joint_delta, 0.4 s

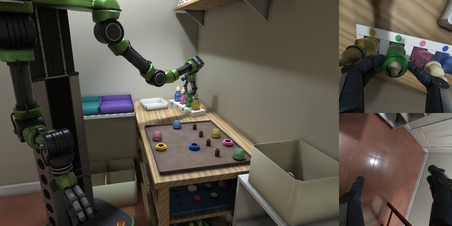R joints 14 -11 117 0 -103 0, 471 -320 830, 66 -17 -73, 71 -18 68, 126, tips 0 -75 146, 12 74 147, -12 74 147. L joints 70 41 66 -41 -100 -102, 232 830 942, 1 2 -100, -92 39 0, 45, tips 0 31 145, 12 -31 146, -12 -32 146. Torso joints 618. Base. Camera 994 -642 1350, -51 80 -32, 84 54 0

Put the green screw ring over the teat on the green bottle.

Ri500500500m500500500 L500497496501505504485t500485497i500513497m500514497 B500500500
